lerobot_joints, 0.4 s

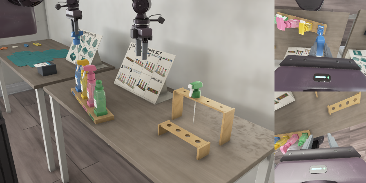R joints 119 59 -127 100 -76 12 -37, 475 -347 364, -1 0 -100, -27 -96 0, 50. L joints 120 46 -122 113 -72 15 150, 450 208 385, 1 -1 -100, 6 100 -1, 23. Torso joints 942. Base. Camera -249 -1205 679, 58 71 -40, 77 -63 0
{"right_j1.pos": 118.8, "right_j2.pos": 59.4, "right_j3.pos": -127.1, "right_j4.pos": 99.9, "right_j5.pos": -76.0, "right_j6.pos": 12.2, "right_j7.pos": -37.2, "right_grip.pos": 46, "left_j1.pos": 120.0, "left_j2.pos": 45.8, "left_j3.pos": -122.4, "left_j4.pos": 112.9, "left_j5.pos": -72.0, "left_j6.pos": 14.6, "left_j7.pos": 150.1, "left_grip.pos": 21, "t1.pos": 941.6, "forward.pos": 0.0, "left.pos": 0.0, "turn_left.pos": 0.0}

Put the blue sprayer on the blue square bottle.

{"right_j1.pos": 118.8, "right_j2.pos": 59.5, "right_j3.pos": -127.1, "right_j4.pos": 100.0, "right_j5.pos": -76.0, "right_j6.pos": 12.1, "right_j7.pos": -37.1, "right_grip.pos": 46, "left_j1.pos": 108.6, "left_j2.pos": 44.6, "left_j3.pos": -124.6, "left_j4.pos": 109.7, "left_j5.pos": -64.8, "left_j6.pos": 4.9, "left_j7.pos": 150.8, "left_grip.pos": 0, "t1.pos": 942.1, "forward.pos": 0.0, "left.pos": -0.2, "turn_left.pos": 0.0}
